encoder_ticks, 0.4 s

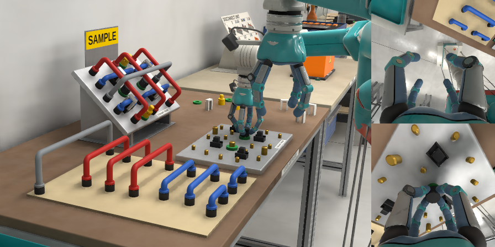R joints 54 66 -55 119 80 -90 -96, 394 -285 36, 0 0 -100, -93 37 0, 21, tips 0 -17 123, 16 0 122, 0 17 123, -18 0 122. L joints 99 80 -73 112 -67 96 10, 399 299 255, 0 -1 -100, 71 -71 0, 70, tips 0 42 123, 41 0 123, 0 -41 123, -41 0 123. Torso joints 436. Base. Camera 543 1217 477, 1 -96 -27, -100 -2 3
2666,2804,1422,3403,2958,1023,951,21,0,-17,123,16,0,122,0,17,123,-18,0,122,3172,2959,1218,3327,1289,3142,2162,70,0,42,123,41,0,123,0,-41,123,-41,0,123,436,0,0,2048

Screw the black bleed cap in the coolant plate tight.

2659,2802,1428,3402,2957,1022,1048,6,0,5,110,-12,0,103,0,-11,103,10,0,103,3172,2959,1218,3327,1289,3142,2163,70,0,41,124,42,0,123,0,-42,123,-42,0,123,436,0,0,2048
